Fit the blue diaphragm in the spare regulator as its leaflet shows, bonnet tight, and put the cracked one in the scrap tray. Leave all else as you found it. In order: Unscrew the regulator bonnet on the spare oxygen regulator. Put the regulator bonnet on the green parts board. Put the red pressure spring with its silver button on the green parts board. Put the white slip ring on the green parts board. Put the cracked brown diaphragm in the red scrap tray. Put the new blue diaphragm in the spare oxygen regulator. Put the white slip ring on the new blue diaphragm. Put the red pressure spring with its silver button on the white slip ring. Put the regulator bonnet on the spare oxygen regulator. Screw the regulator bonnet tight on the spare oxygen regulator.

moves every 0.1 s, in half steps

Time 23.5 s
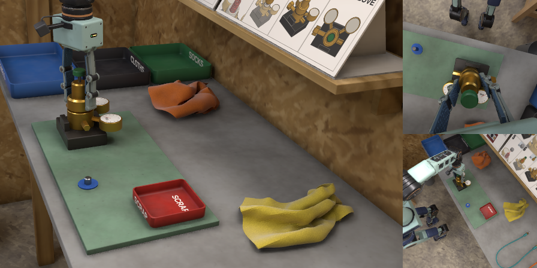C527 R441628535501600499414501551055e394524469

R500500500502390502500
R500500500501392504500e530528470
R500500500501390504500
R500500500501390504500
R500500502499392504500
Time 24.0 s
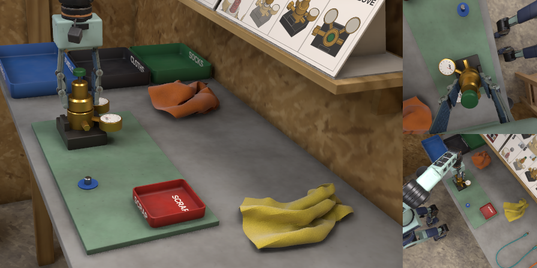C527 R441628535501600500408501461055e400530462

R500500502499390504500e531538476
R500498502500390502500
R500498500500390502500
R500498500500392502500e526536483
R500496500500392502500
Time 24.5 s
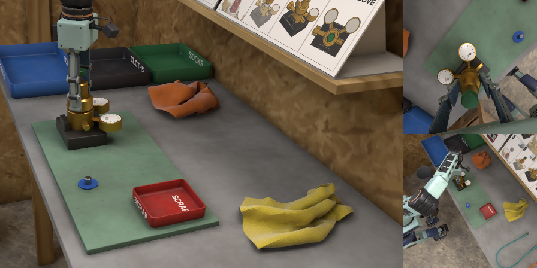C527 R441628535500600500496500400055e407539456

R500496500500390500500
R500496500500390500500e522536487
R500494500500390500500
R500494500500398500500
R500498500500438500500
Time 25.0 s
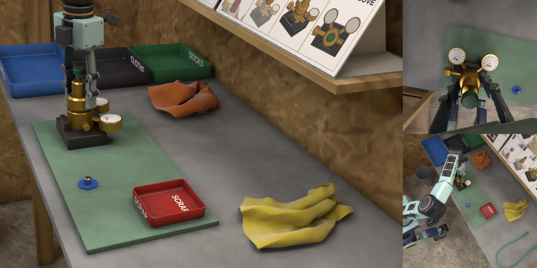C527 R441628535500600500583500444055e413548453

R500500500500478500500
hold
hold
R498482500e499500496
R498462500500502500500
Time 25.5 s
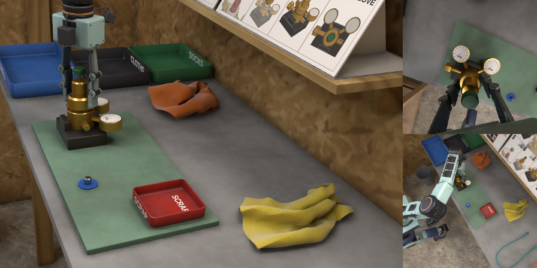C527 R441627535500600500588500453055e413549452

R500436500500510500500
R502414500500520500500
R502410498500526500500
R507420495500532500500
R529446478500534500500e486482498
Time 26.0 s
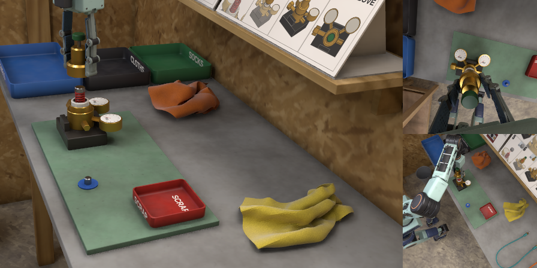C527 R442606534500600500577500436055e407539454

R552470456500534500500e496498487
R570490441500534502500
R577498437500534500500
R579500434498534498500
R577502433498534498500
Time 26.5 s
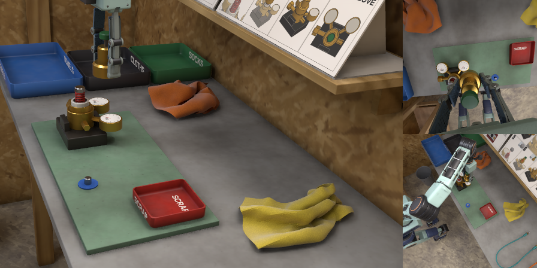C527 R460602519500600500553500415055e407540450

R570512441500534498500
R559528451498534498500e515524492
R536556470498534500500
R513580490500534500500
R502590498498534498500
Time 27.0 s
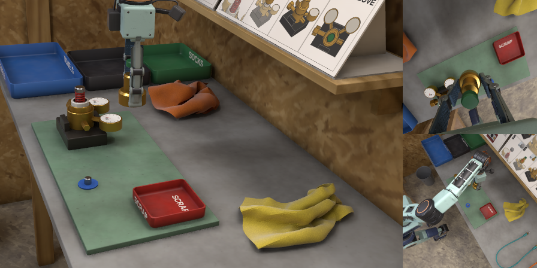C527 R473614509499600500522500402055e411547447

R500590500500534498500
R498592500500534500500e513530490
R498592500500534500500
R498584502500532500500
R498572502500530500500
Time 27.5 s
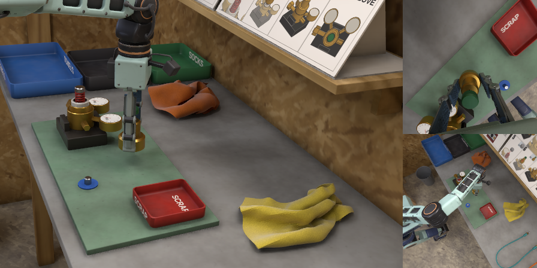C527 R473640509500600500490499400055e414554446

R500550500500524500500
R500528500500514498500
R500508500500506498500
hold
hold
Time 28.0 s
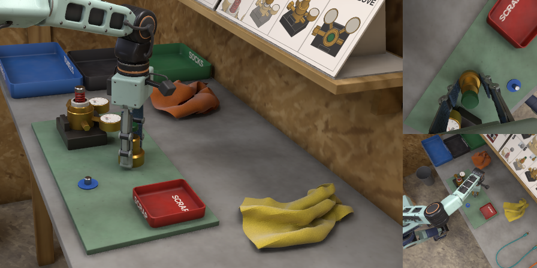C527 R473647509500600500478500403055e415556446

R500500498500500500516
hold
hold
hold
hold
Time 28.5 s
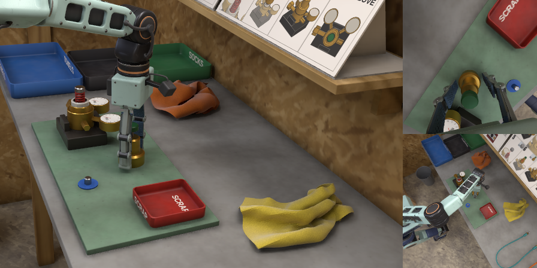C527 R473647508500600500478500403071e415556446

hold
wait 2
R500484500500536500500e496490501
R500464500500574500500e489472509
R500434500500588500500e480454514
R500412502500590500500e476446517
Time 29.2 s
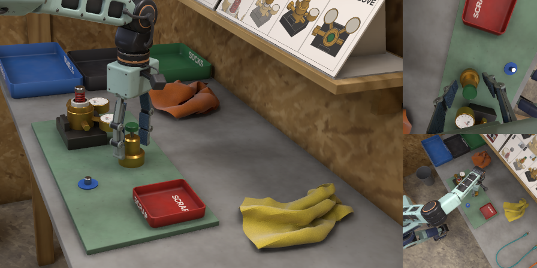C527 R473639508500600500438500422071e413550447

R496400503500588502500e471444520
R491398507500590502500e468444526
R471412524498590502500e464442530
R450430544498588502466e459442533
R432454558498588500500e457444535
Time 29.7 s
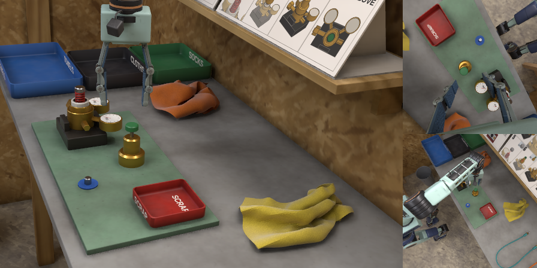C527 R467615514500600500400500495071e403534454

R423478563498588500500
R419494566500590502500
R420500568500592502500
R428504559500592500500
R441506547500584500500e470476532
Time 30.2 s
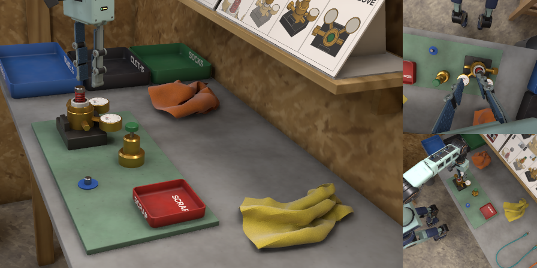C527 R446613531501600500430501572037e391521466

R466508528500562502500
R487510510500540502500
R498506502502518500500
R500502500
hold
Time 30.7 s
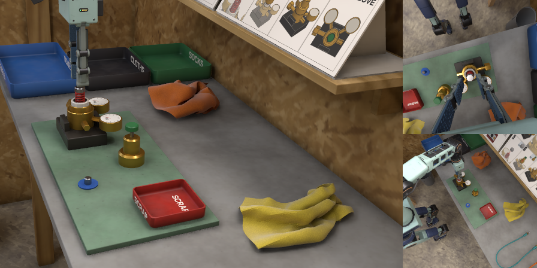C527 R441614535500600500458500591037e388520469

hold
hold
R498510500
R498524500
R498538500
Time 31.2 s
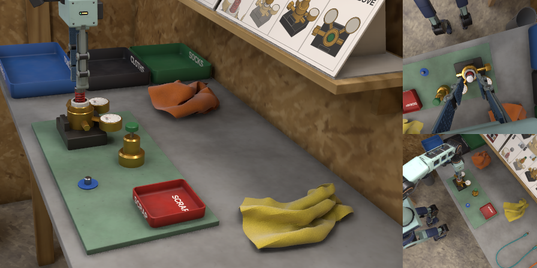C527 R441617535500600500458500591037e389520469

R500542502
R500534502
R500520500
R500508498500500500500
R500502500
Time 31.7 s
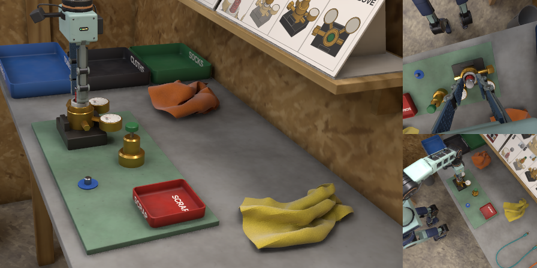C527 R441624535500600500457500591037e391522470

hold
R500500500500500500479
hold
R500500500
hold
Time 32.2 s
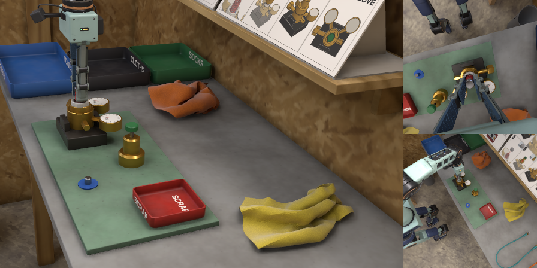C527 R441624535500600500457500590022e391522470

hold
hold
R500500500500500500493
hold
hold
R500500500500500500504
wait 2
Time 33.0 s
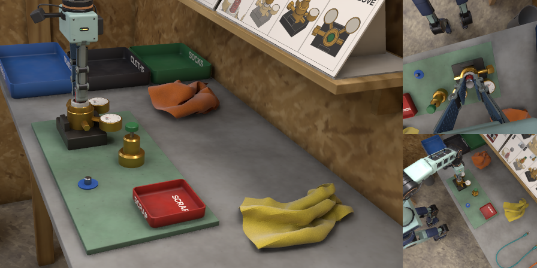C527 R441624535500600500457500590021e391522470

R500486500
R500470500
R503452496
R508444489
R519458464e491492477
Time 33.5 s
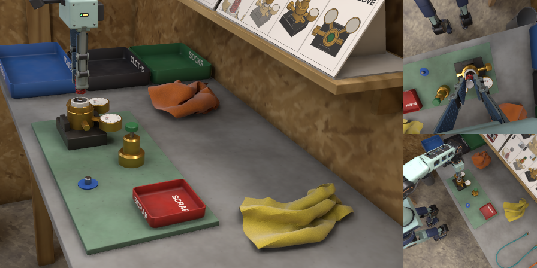C527 R442615534500600500457500591021e388519469

R532476438
R543492421
R545500417
R540514423
R535528434
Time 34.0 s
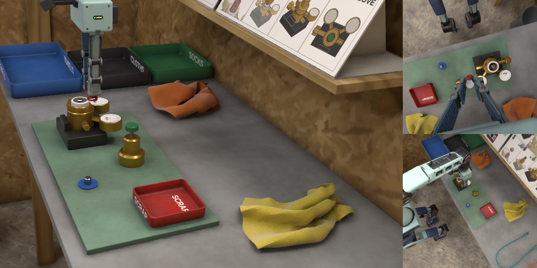C527 R452613514500600501457499590021e388519460

R522554458e521518479
R509576481
R503588496
R500586502
R498582500
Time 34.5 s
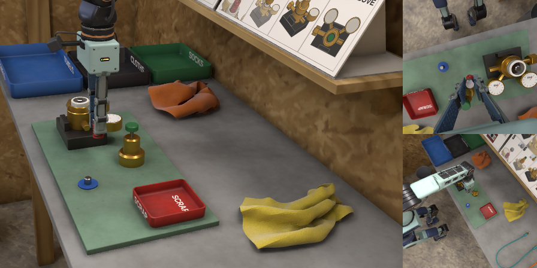C527 R455630508500600500457500590021e395525457

R498570500
R500546500
R500526500
R500510502
hold
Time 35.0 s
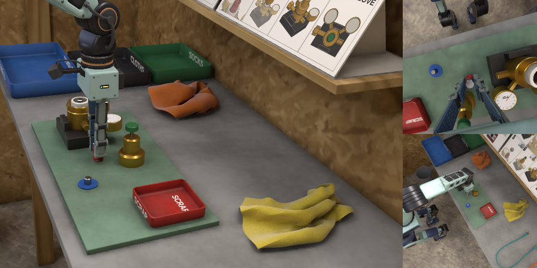C527 R455644508500600500457500590021e399529458

R500500500
hold
R500500500500500500515
hold
hold
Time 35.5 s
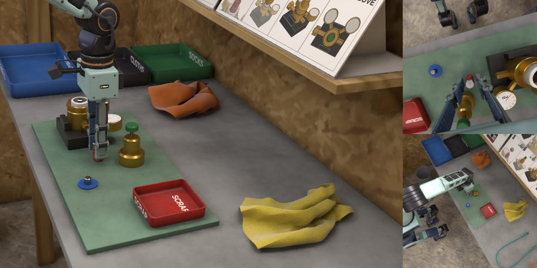C527 R455644509500600500457500590037e399529459

hold
hold
hold
R500488500e497498492
R500470500
R500444500
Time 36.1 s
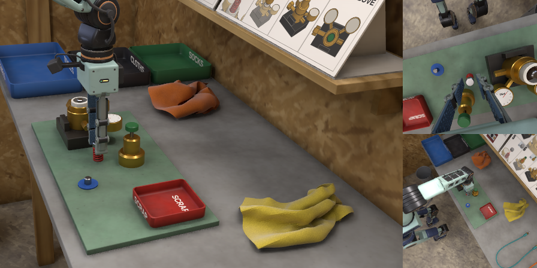C527 R455640508500600500457500590036e398528458

R500426502
R494414511
R486416526500500500515
R473436551
R463462570e490490527
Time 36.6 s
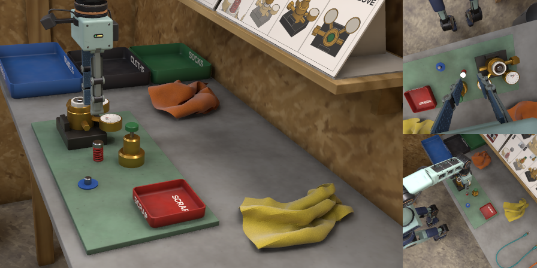C527 R451620516501600500457500591049e390521460

R459484579
R459498581500500502500
R465504570
R473508553
R484510528
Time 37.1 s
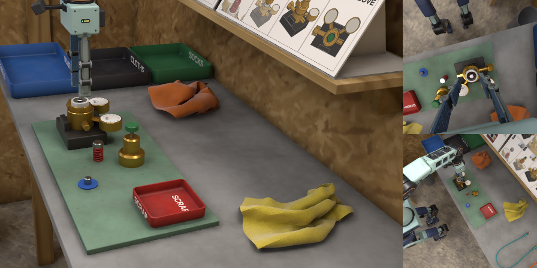C527 R442620535500600500458500591051e390521469

R493510509
R500506500
hold
hold
hold
hold
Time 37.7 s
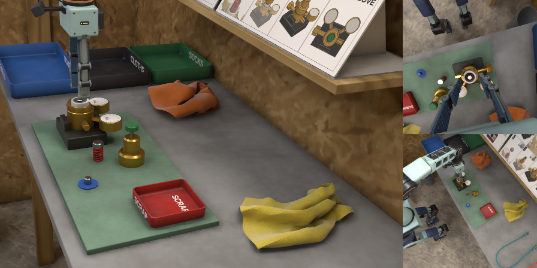C527 R441621535500600500458500591051e391521470

R500514500
R500528500
R500530500
R500522500
R498512500
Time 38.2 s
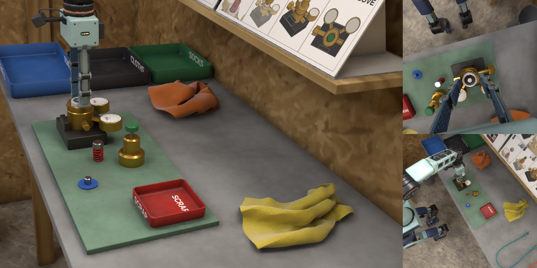C527 R441626535500600500457500590052e392523471

hold
hold
R500500500500500500481
hold
hold
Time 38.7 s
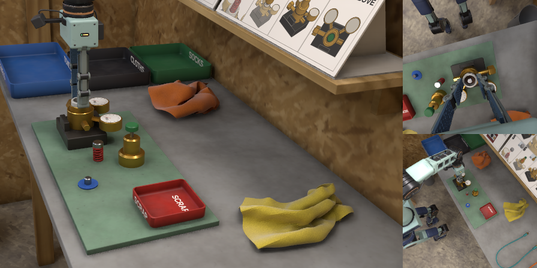C527 R441627535500600500457500591039e392523471

hold
hold
R500500500500500500492
hold
hold
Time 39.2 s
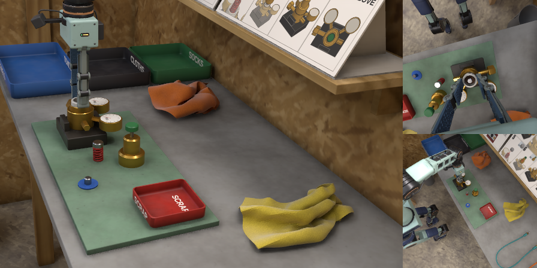C527 R441627535500600500457500591038e392523471

R500484500
R500468500e493494493
R501452494e487488488
R502446482e478482485
R502460454e471478472
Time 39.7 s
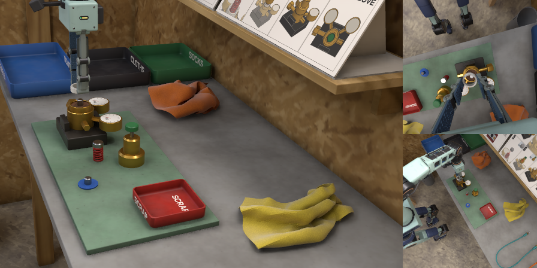C527 R441617532500600500457500590038e389520468

R502480424e465478459
R504494406e464478455
R505500402e463480457
R506508406e469484462
R503520416e480490467
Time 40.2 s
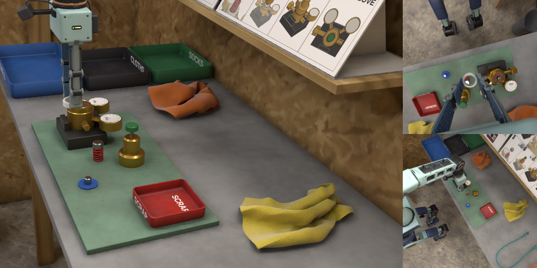C527 R443616507500600501457499590038e379514457

R503546444e501502478
R502574472e524516489
R499590492e539526497
R498592498e542528500
R500584500e540528501
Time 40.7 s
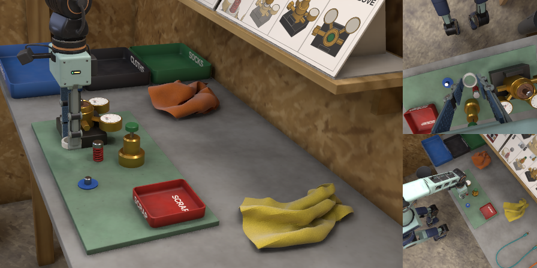C527 R443638501499600500457500590038e386519454

R500574502e536526503
R500550500
R500528498
hold
R500502500
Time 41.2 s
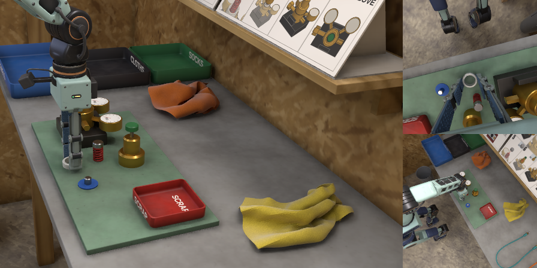C527 R443647501500600500457500590038e392523454

hold
hold
R500500500500500500514
R500500500500500500513
hold
hold
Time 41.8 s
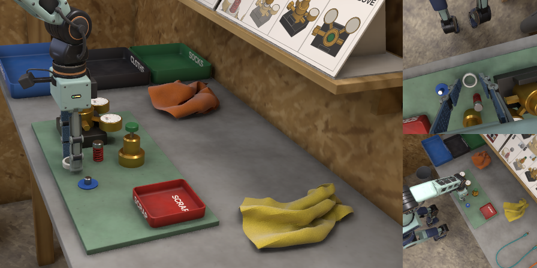C527 R443647501500600500457500590052e392523454

hold
hold
R500484500
R500464500
R500436500
R499416504
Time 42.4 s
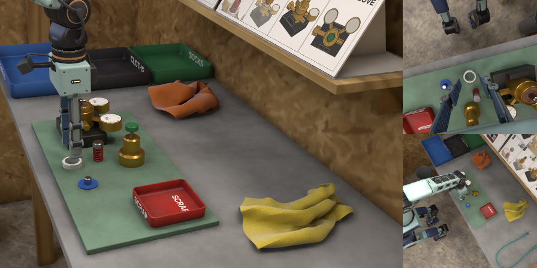C527 R443637501500600500458500591052e388520454

R500404514
R498410532500500500473e469478508
R498432562
R497458584
R495482602
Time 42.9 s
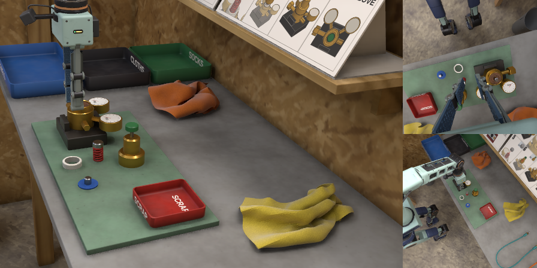C527 R442619516500600500457500591026e382516459

R495498600
R496504590
R497508572
R499510542
R500510516
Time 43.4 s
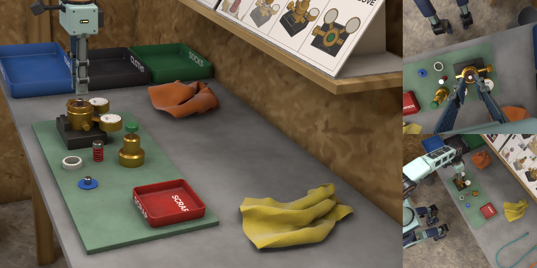C527 R441620535500600500458500591025e390521470

hold
hold
R500500500
hold
hold
R500514500e511508495
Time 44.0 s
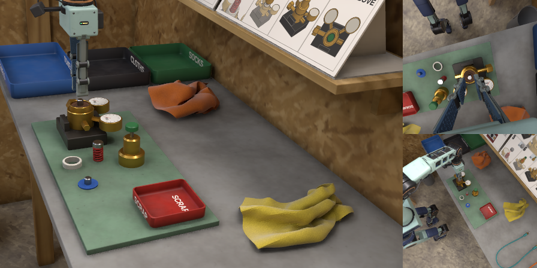C527 R441621535500600500457500591025e390521470

R500528500
R500532498
R500522500
R500512500
hold
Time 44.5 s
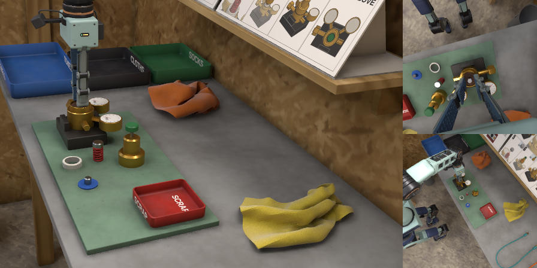C527 R441627535500600500457500591025e393523470

hold
R498500500500500500484
hold
hold
hold
hold
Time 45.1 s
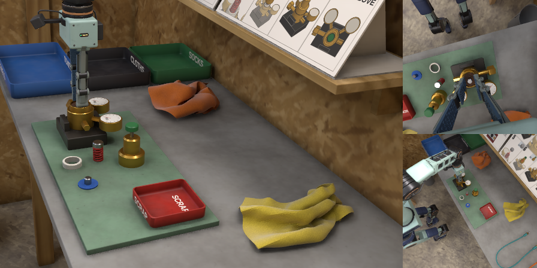C527 R441627535500600500457500591023e393523470

hold
hold
hold
R502500500500500500495
hold
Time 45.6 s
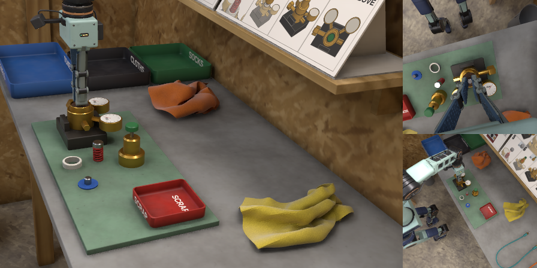C527 R441627535500600500457500591012e393523470

R500500500
hold
hold
R500484500
R505468495
R519466474
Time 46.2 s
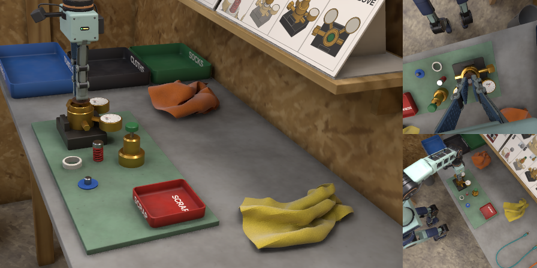C527 R442623534500600500457500590012e392522470

R539476451
R556486429
R561496419
R566500414e517516460
R564502416e519520460
